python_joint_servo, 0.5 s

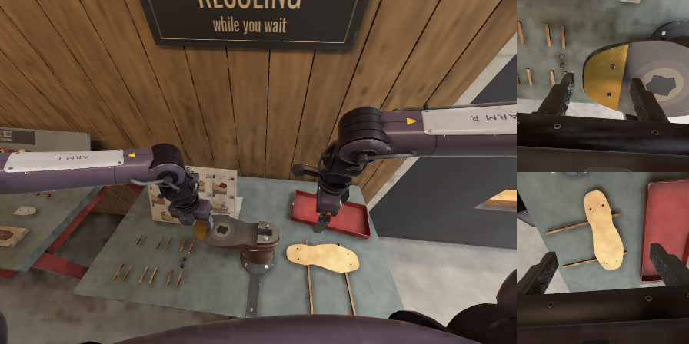R joints 130 49 -127 128 -71 16 93, 382 -204 348, 0 0 -100, 94 -34 0, 110. L joints 105 43 -118 115 -69 2 -30, 415 172 254, 0 -1 -100, -18 -98 1, 66. Torso joints 851. Base. Camera 135 -6 801, 68 -5 -74, -7 -100 0
right.servo_j([2.261, 0.862, -2.210, 2.240, -1.242, 0.283, 1.631])
right.gripper.move(0.110)
left.servo_j([1.825, 0.748, -2.064, 2.015, -1.200, 0.035, -0.522])
left.gripper.move(0.066)
torso.move(0.851)
base.move(0.000, 0.000, 0.000)

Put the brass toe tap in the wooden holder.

right.servo_j([2.261, 0.861, -2.210, 2.239, -1.241, 0.283, 1.630])
left.servo_j([1.800, 0.742, -2.074, 2.002, -1.181, 0.013, -0.532])
